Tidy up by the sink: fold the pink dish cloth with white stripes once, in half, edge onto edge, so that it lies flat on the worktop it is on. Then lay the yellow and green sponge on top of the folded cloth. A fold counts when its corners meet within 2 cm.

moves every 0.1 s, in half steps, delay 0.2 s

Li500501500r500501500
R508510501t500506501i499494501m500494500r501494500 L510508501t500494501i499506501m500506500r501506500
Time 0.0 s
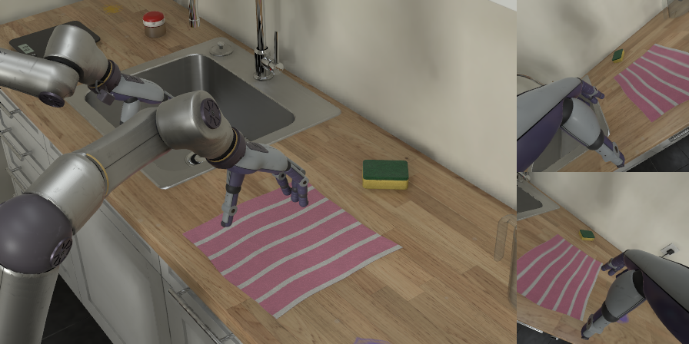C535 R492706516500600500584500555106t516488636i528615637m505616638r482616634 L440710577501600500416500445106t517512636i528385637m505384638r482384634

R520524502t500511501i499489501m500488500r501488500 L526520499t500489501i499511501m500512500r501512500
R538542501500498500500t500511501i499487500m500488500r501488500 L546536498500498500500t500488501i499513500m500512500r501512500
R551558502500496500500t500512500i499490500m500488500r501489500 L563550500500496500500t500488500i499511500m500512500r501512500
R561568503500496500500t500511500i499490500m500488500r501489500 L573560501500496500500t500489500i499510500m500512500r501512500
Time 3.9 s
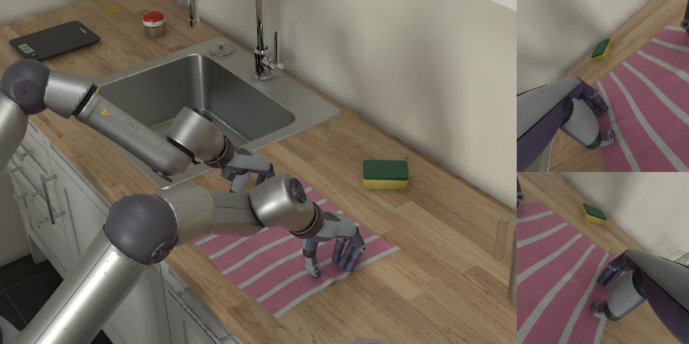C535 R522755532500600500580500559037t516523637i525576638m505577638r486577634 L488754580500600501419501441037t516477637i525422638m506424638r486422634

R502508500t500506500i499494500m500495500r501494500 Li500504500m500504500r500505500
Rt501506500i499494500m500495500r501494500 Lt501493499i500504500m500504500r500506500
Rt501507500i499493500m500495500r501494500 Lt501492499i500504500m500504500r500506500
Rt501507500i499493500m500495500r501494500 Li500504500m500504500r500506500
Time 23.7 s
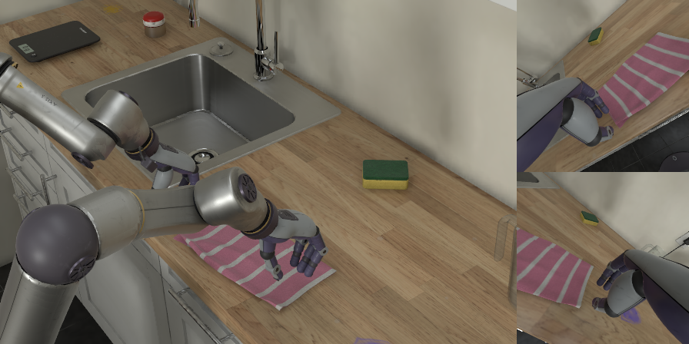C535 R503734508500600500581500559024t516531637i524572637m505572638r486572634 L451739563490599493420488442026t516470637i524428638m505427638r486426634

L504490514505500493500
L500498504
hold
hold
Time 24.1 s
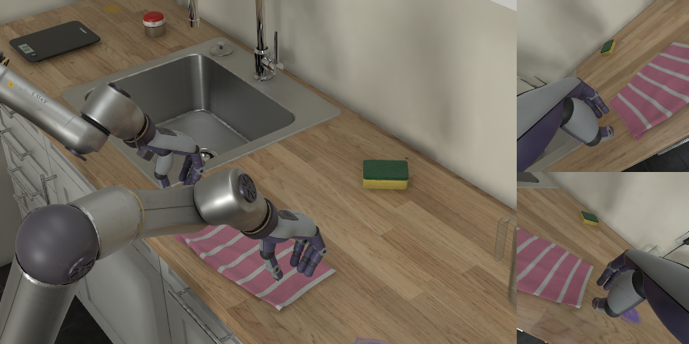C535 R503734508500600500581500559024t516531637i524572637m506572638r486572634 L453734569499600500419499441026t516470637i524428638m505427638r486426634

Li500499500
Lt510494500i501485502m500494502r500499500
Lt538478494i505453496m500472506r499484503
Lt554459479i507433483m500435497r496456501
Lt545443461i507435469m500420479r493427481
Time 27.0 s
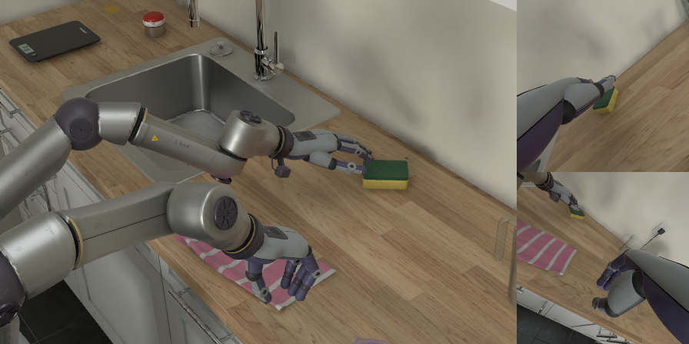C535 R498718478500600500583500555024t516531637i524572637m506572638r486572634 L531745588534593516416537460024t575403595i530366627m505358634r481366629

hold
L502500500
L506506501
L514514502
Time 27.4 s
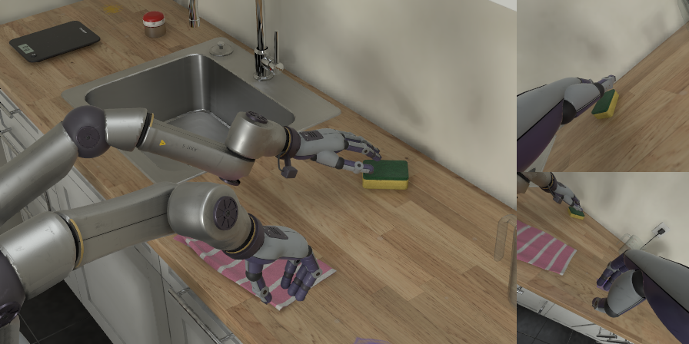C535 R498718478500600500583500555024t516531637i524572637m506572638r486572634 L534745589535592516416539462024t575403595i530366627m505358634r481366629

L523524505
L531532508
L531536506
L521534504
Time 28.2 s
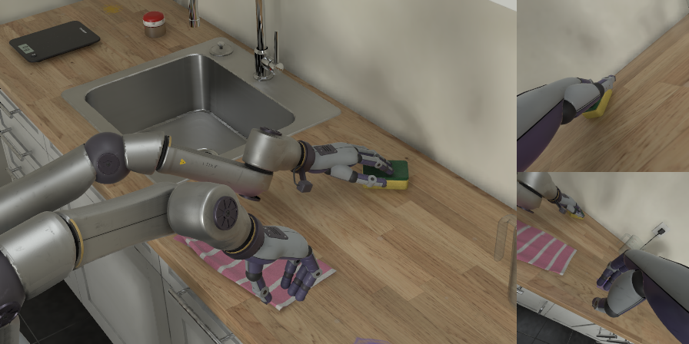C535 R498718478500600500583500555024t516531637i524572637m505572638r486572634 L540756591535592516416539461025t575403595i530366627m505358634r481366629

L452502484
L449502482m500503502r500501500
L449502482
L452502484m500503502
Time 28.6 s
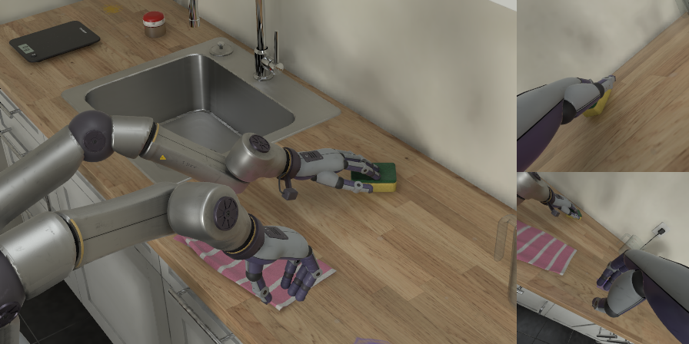C535 R498718478500600500583500555024t516531637i524572637m505572638r486572634 L532757588536592517417540462025t575403595i530366627m506356633r481365628

L452502484m500504502
L452502484
L452502486
L452502486
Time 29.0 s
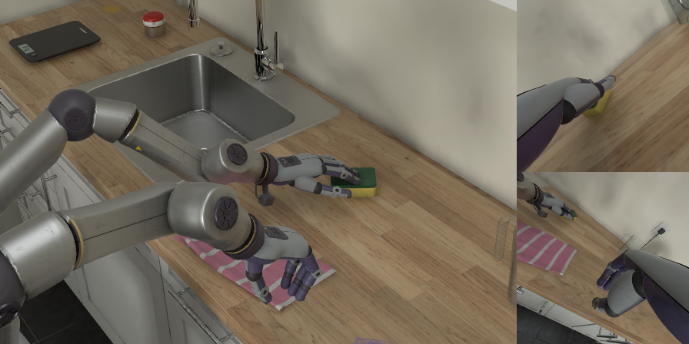C535 R498718478500600500583500555024t516531637i524572637m506572638r486572634 L523757584536592517417540462025t575403595i530366627m506357634r481366628

L452502484
L451502482m500503502
L458502485
L469502490m500504502
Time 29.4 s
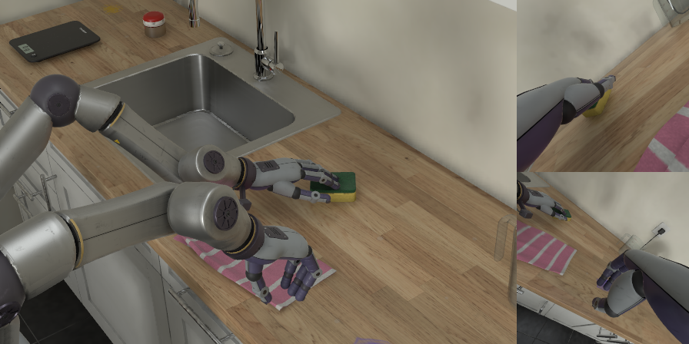C535 R498718478500600500583500555024t516531637i524572637m506572638r486572634 L512757581536592517417540462025t575403595i530366627m506358634r481366628

L481496494
L492480497
L500464500498496502500
L505448505494490501500m500499500
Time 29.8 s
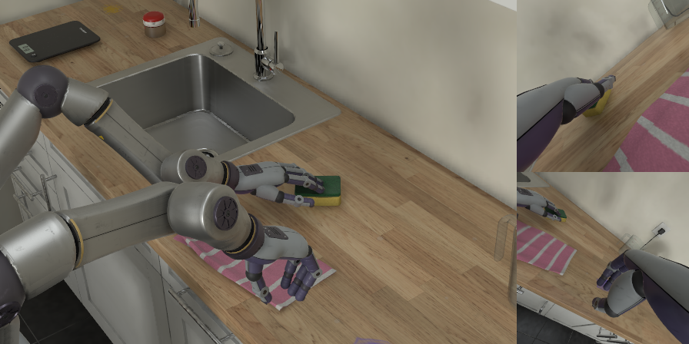C535 R498718478500600500583500555024t516531637i524572637m506572638r486572634 L503756578536592517417540462024t575403595i530366627m505358635r481366628

L511448509490482499500m500498499
L516462512486474500500m500497499
L516474514484470500500
L516482514484468500500
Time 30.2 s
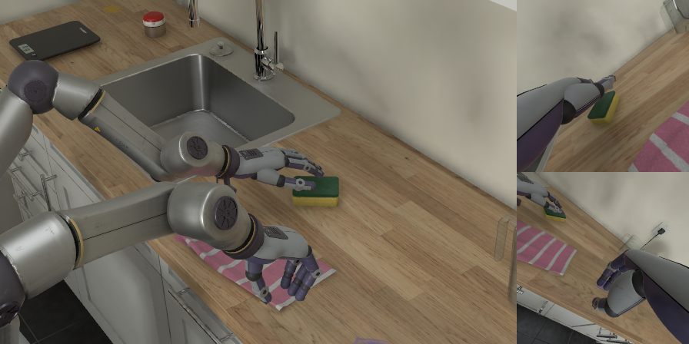C535 R498718478500600500583500555024t516531637i524572637m506572638r486572634 L504747579535593515420538454024t575403595i530366627m506360636r481366628

L516486512486468500500
L516490512486468500500
L516490514486470500500
L516490512484470500500
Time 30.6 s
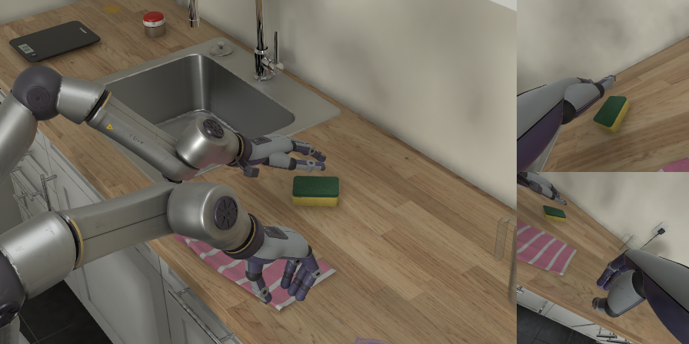C535 R498718478500600500583500555024t516531637i524572637m505572638r486572634 L508743582532594510433530432025t575403595i530366627m505358635r481366628

L516488514484468500500
L516488514486468500500
L516490514486470502500
L518488512484470500500
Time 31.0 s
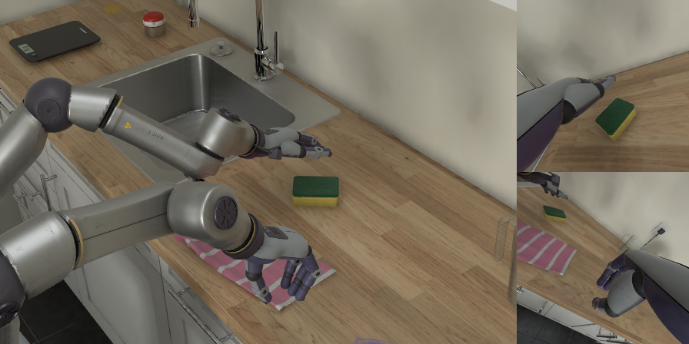C535 R498718478500600500583500555024t516531637i524572637m506572638r486572634 L511740585530595505451520415025t575403595i530366627m505358635r481366628

L516490512484468500500
L516488514486468500500
L516490512488474499500
L511494509490480501500
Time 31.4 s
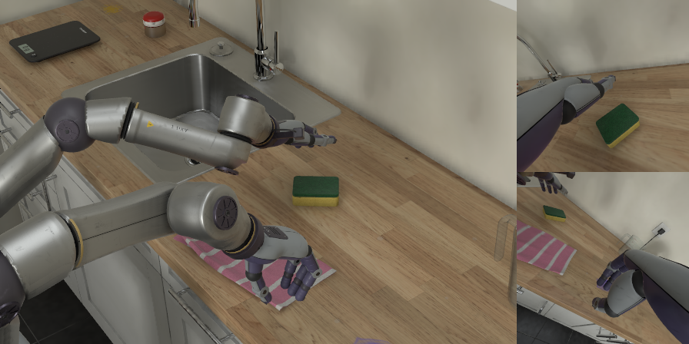C535 R498718478500600500583500555024t516531637i524572637m505572638r486572634 L514738587530596500473508404025t575403595i530366627m505358635r481366628

L507496505494488501500
hold
L498498502500498500500
hold
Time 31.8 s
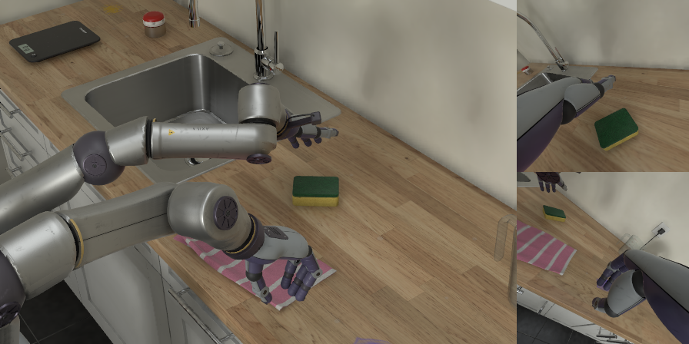C535 R499718478500600500583500555024t516531637i524572637m506572638r486572634 L517736589530595496488500401025t575403595i530366627m505358635r481366628

hold
Lt502503502i500501501
Lt507525516i499505504m500504501r500501501
Lt494560535i499510507m500511503r501506502
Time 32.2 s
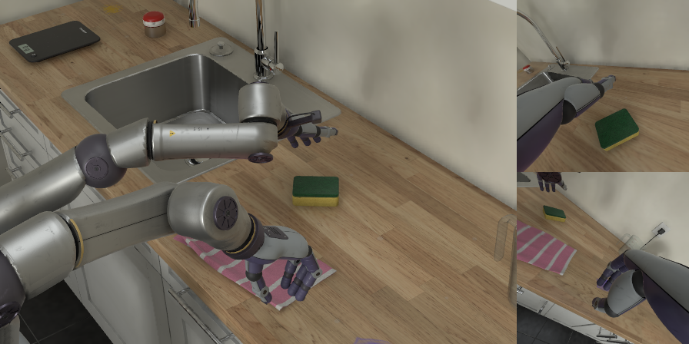C535 R498718478500600500583500555024t516531637i524572637m505572638r486572634 L517736589530595496489500401025t575403595i530366627m505358635r481366628

Lt459589539i499511506m500521503r501509504
Lt438582524i498514506m500521501r501514504
Lt453552507m500514500r501510503
Lt473524497m500506499r501508502
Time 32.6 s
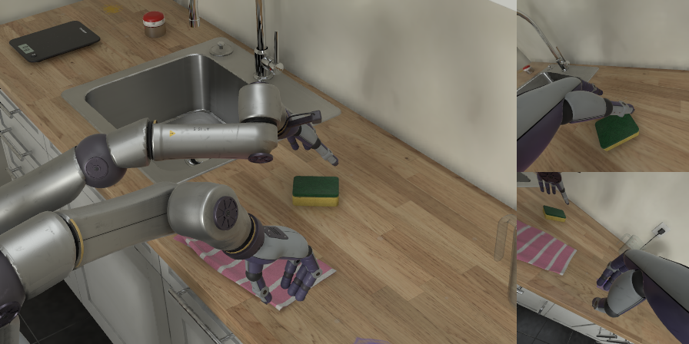C535 R498718478500600500583500555024t516531637i524572637m506572638r486572634 L517736589530595497489500401082t558474636i529377634m506374638r481373631

Lt490510497i500502501m500502500
hold
Lr500501500
L504506500t499491501i499508501m500505500r501506500
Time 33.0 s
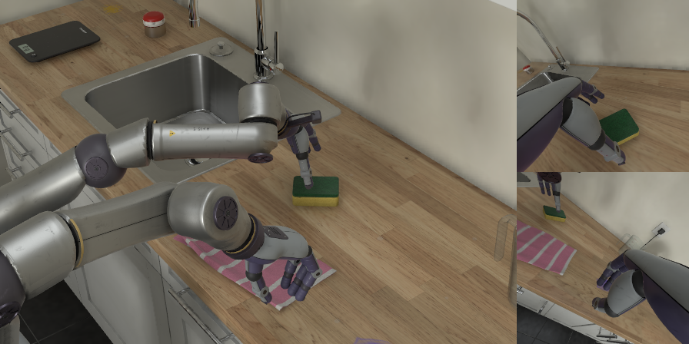C535 R498718478500600500583500555024t516531637i524572637m506572638r486572634 L517736589530595497489500401106t518511636i528385637m505384638r482383634

L508518501m500511500r501511500
L510532503502498500500t500491501r501510500
L515542504502496500500i500504500m500505500r500504500
L514546502t500499500i500502500m500499500r500504500
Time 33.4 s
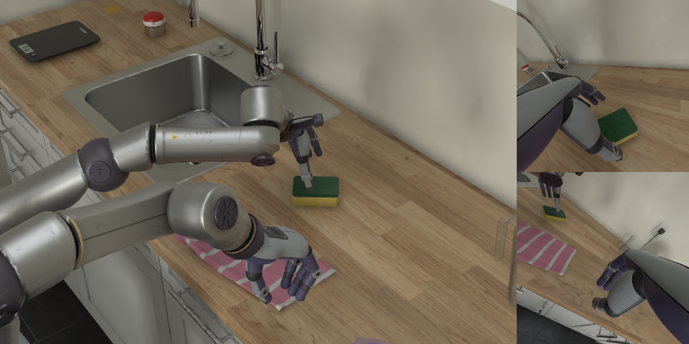C535 R498718478500600500583500555024t516531637i524572637m505572638r486572634 L517738589530595496489500401098t517505637i528391638m506389638r483389634

L510546501t500495500i500502500m500501500
L506536499t500498500m500502500r500500499
L504528500m500501500r500501500
L502516500t500495500i500504500m500502500r500501500
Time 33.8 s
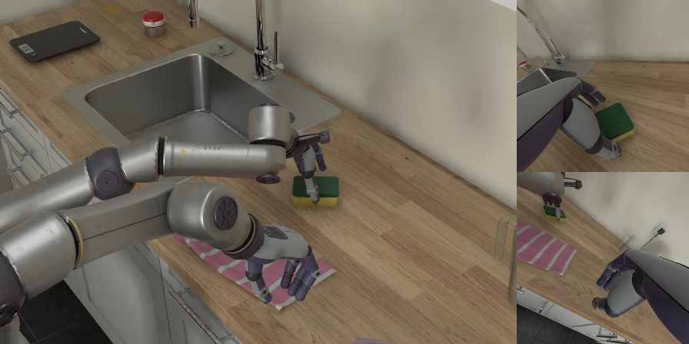C535 R498718478500600500583500555024t516531637i524572637m506572638r486572634 L520748590530596498491501400089t517500637i527395638m505394638r483396634

L500506500t500499500i500499500m500501500
Lt500496500i500502500m500502500
Lt500503500m500502500
Lt500495500i500505500m500505500r500504500
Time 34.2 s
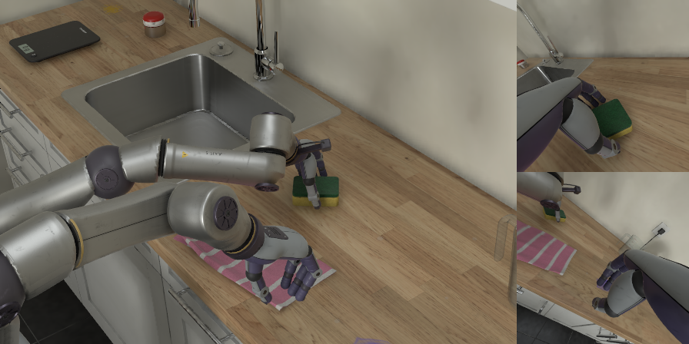C535 R498718478500600500583500555024t516531637i524572637m505572638r486572634 L521751590530595498491501400084t517497637i527397638m506396638r484397634

Lt500490500i499509500m500510500r501510500
Lt500488500i499511500m500512500r501511500
Lt500491500i499511500m500512500r501511500
Lt500497500i500504500m500505500r500505500
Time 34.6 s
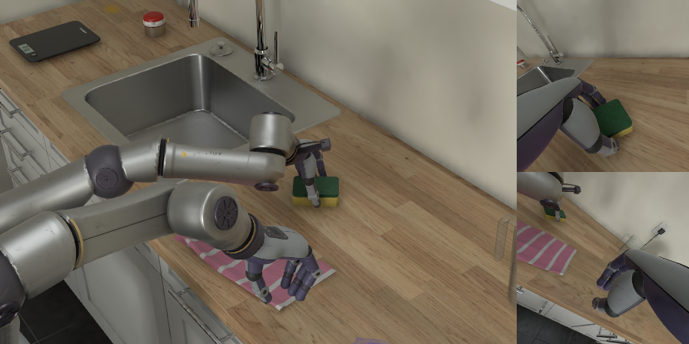C535 R498718478500600500583500555024t516531637i524572637m506572638r486572634 L521751590530595498491501400070t517491637i527404638m505404638r484403634

Lt500497500i500504500m500504500r500504500
Lt499500500i500501500m500501500r500505500
Lt500495500i500504500m500502500
Lt500490499i500506499m500504499r500505500
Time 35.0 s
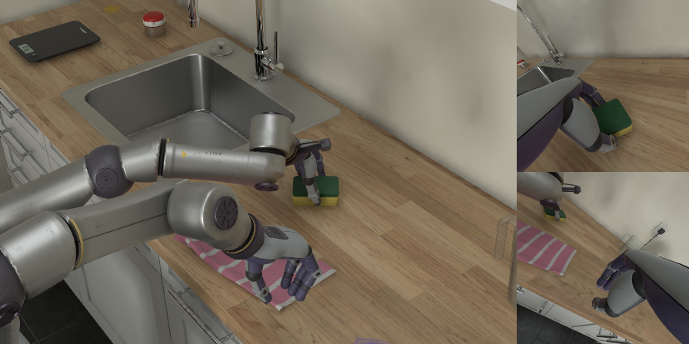C535 R498718478500600500583500555024t516531637i524572637m506572638r486572634 L521751590530595498491501400059t517487637i526411638m505411638r485411634

Lt500489499i500506499
Lt500489499i500506499m500505499r500504500
Li500505500r500505500
Lt500495500
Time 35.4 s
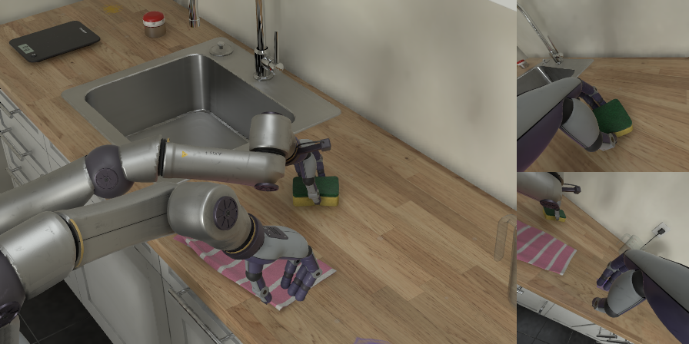C535 R498718478500600500583500555024t516531637i524572637m505572638r486572634 L521751590530595498491501400052t517483637i526414638m505414637r485415634

Lt500497500i500503500m500503500r500505499
hold
L500496500t499498500i500501500
L498482496r500503500
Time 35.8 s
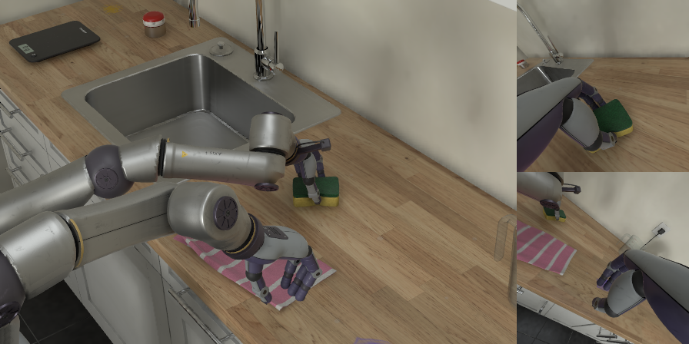C535 R498718478500600500583500555024t516531637i524572637m506572638r486572634 L521751590530595498491501400050t517482637i525416638m505416637r485418634

L493466489498498500500m500501500
L486450482t499497499
L476450469500496500500
L462466452500492502500
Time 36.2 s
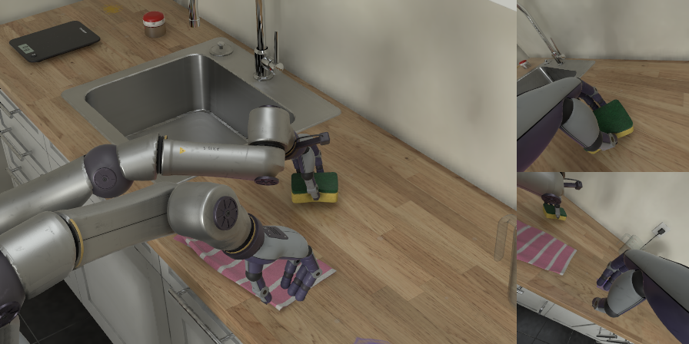C535 R499718478500600500583500555024t516531637i524572637m505572638r486572634 L519746588530595497492500400052t517484637i526415638m505416638r486419634

L452482439500490502500i500501500
L443492430500488500500t500496500
L436496421498486500500
L435500417498486502500
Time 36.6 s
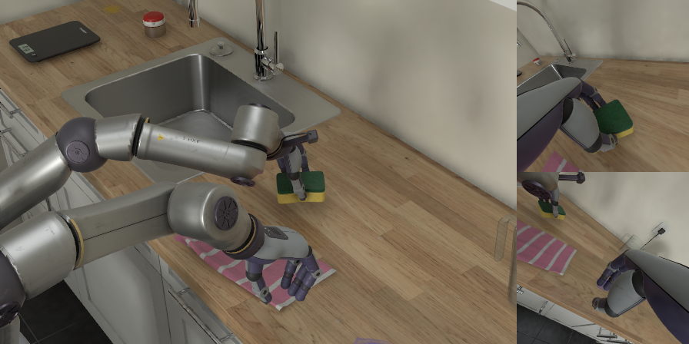C535 R498718478500600500583500555024t516531637i524572637m505572638r486572634 L511739577530595500498500400053t517485637i526415638m505416638r486420634

L438500419500486502500
L438500419500484502500
L440504423498486502500
L452518437498490502500
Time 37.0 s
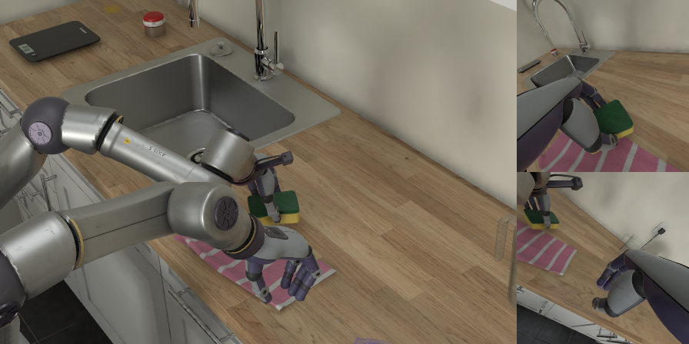C535 R498718478500600500583500555024t516531637i524572637m506572638r486572634 L497739559530595503509500400053t517486637i526415638m505416638r486420634

L467534460498492502500
L483542478
L495540491
L500532498
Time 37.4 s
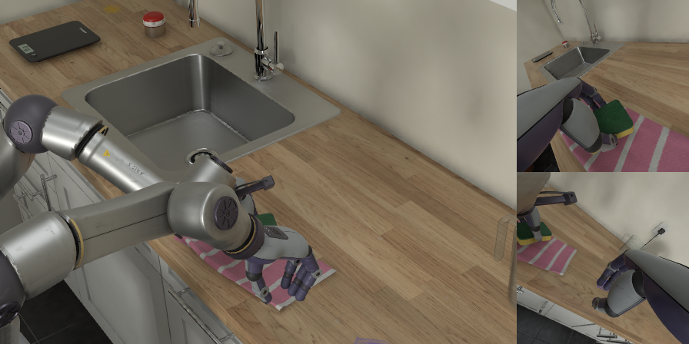C535 R498718478500600500583500555024t516531637i524572637m505572638r486572634 L487744548530595505516500401053t517486637i526415638m505416638r486420634

L500524498
L500512500
hold
L498500500
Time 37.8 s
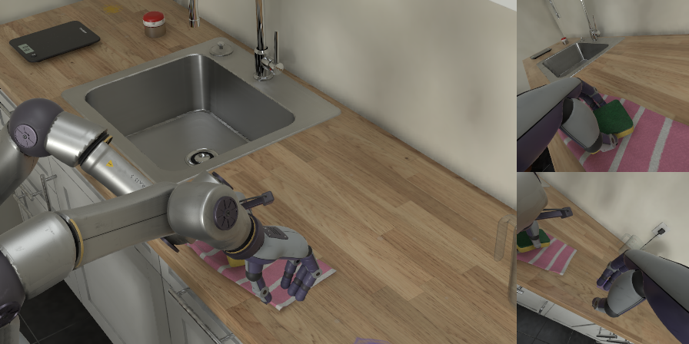C535 R498718478500600500583500555024t516531637i524572637m506572638r486572634 L487751547529596504516499401053t517486637i526415638m505416638r486420634

hold
L500500500t499496500i500501500
Lt499500500i500497500m500496500r500496500
Lt499508500i501489500m500488500r499486500
Lt499512500i501484500m500483500r498481500
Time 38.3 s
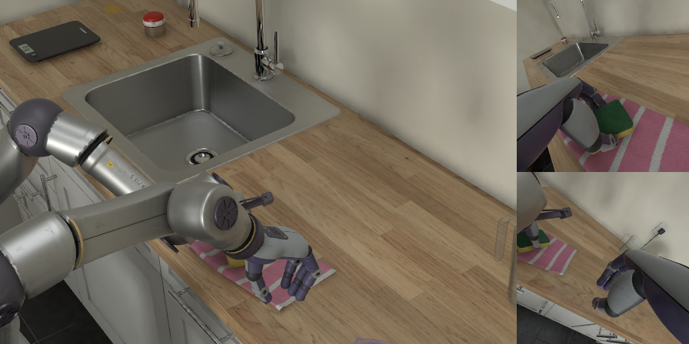C535 R498718478500600500583500555024t516531637i524572637m505572638r486572634 L487751547529596504516499401054t517486637i526415638m506416638r486420634

Lt500512500m500486500r498483499
Lt500507500
hold
Lr500499500
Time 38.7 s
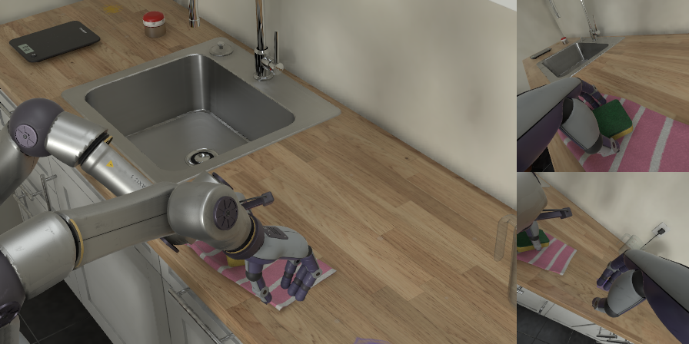C535 R498718478500600500583500555024t516531637i524572637m506572638r486572634 L487751547529596504516499401080t516497637i527400638m506400638r484401634

L500498500
L500488500
L498472500
L492454499
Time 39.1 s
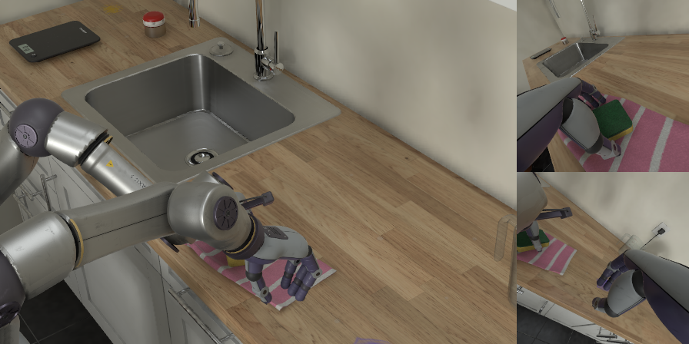C535 R498718478500600500583500555024t516531637i524572637m506572638r486572634 L487750547529596504516499401085t516500637i527399638m505398638r484397634

L488440501
L471432510
L452432518
L433434526
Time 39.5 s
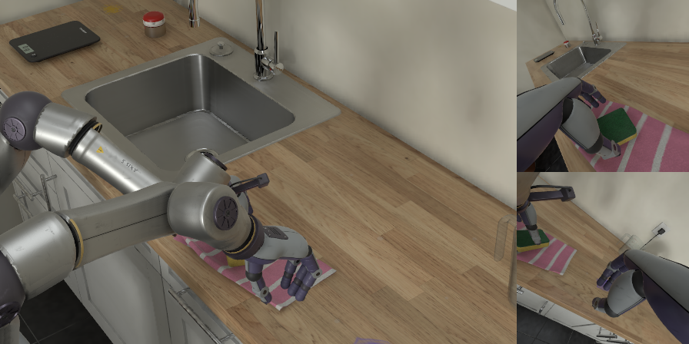C535 R499718478500600500583500555024t516531637i524572637m505572638r486572634 L485739547529596504516499401085t516500637i527399638m505398638r484397634

L423438532
L420440534
L422442534
L437454526
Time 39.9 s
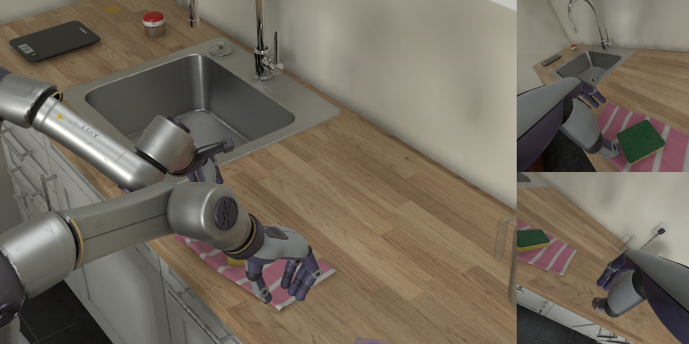C535 R499718478500600500583500555024t516531637i524572637m506572638r486572634 L469725553530595504516499401085t516500637i527399638m505398638r484397634

L456468517
L477482509
hold
hold
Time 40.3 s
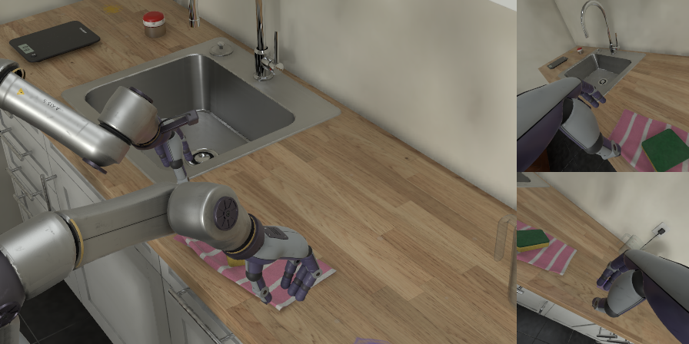C535 R498718478500600500583500555024t516531637i524572637m505572638r486572634 L457716558530595504516499401085t516500637i527399638m506398638r484397634

hold
hold
hold
hold
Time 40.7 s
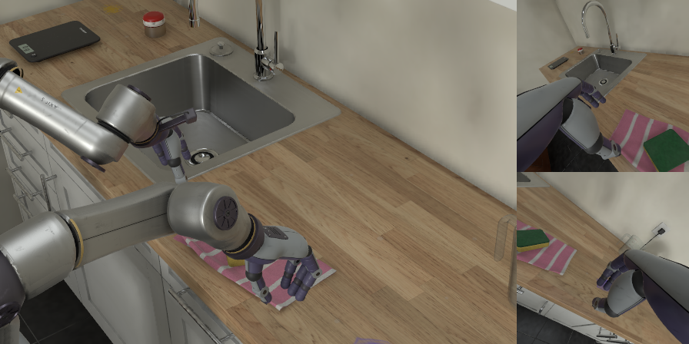C535 R498718478500600500583500555024t516531637i524572637m506572638r486572634 L457716558529596504516499401085t516500637i527399638m506398638r484397634

hold
hold
hold
hold
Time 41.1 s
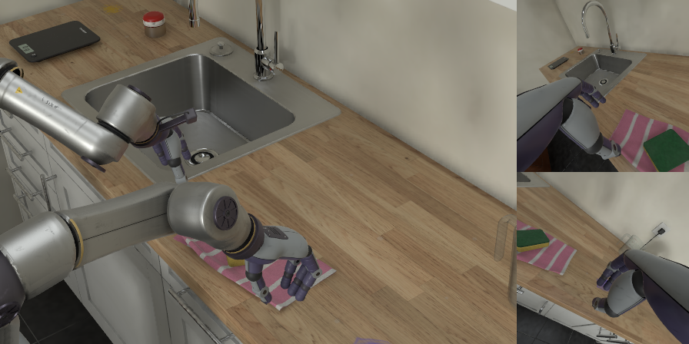C535 R498718478500600500583500555024t516531637i524572637m506572638r486572634 L457716558529596504516499401085t516500637i527399638m506398638r484397634

done
